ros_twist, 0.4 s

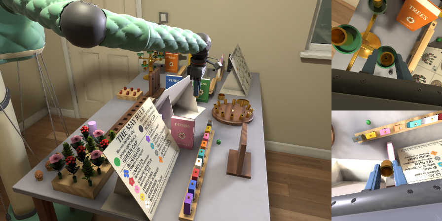R 748 -572 297, 0 0 -100, -65 -76 0, 27. L 964 350 215, 18 38 -91, 90 -43 0, 38. Base. Camera 208 -1458 750, 36 81 -47, 92 -40 0

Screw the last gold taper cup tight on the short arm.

right_twist: {linear: {x: 0.000, y: 0.001, z: 0.001}, angular: {x: 0.00, y: 0.00, z: 0.00}}
right_gripper: {position: 0.017}
left_twist: {linear: {x: 0.001, y: 0.001, z: -0.002}, angular: {x: -0.77, y: 0.36, z: 0.00}}
left_gripper: {position: 0.038}
cmd_vel: {linear: {x: 0.000, y: 0.000}, angular: {z: 0.000}}
